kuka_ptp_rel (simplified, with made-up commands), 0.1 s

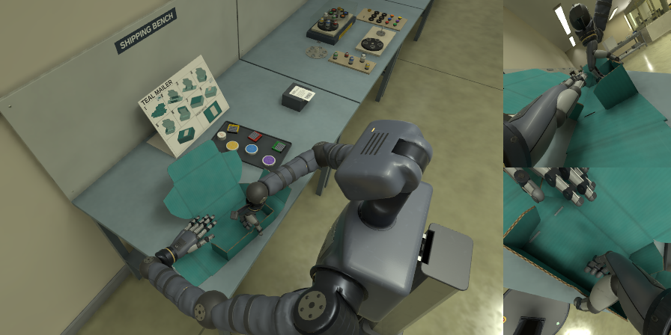R joints 40 33 -67 111 41 -95 84, 394 -89 31, -46 15 -88, 84 -26 -48, 56, tips 15 10 124, 21 79 125, 4 83 124, -13 83 121, -28 85 109. L joints 50 11 -51 28 120 -86 -107, 536 44 18, -20 -55 -81, 14 80 -58, 30, tips 56 -104 74, 27 -144 97, 4 -153 102, -17 -143 100, -40 -123 85. Torso joints 795. Base. Camera 107 454 1152, 30 -56 -77, -88 -47 -1

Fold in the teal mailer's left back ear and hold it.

R: GRIP(61.2)
L: PTP_REL {A1 -0.44, A2 0.45, A3 -0.14, A4 1.05, A5 -0.23, A6 -0.40, A7 0.36}
L: GRIP(29.1)
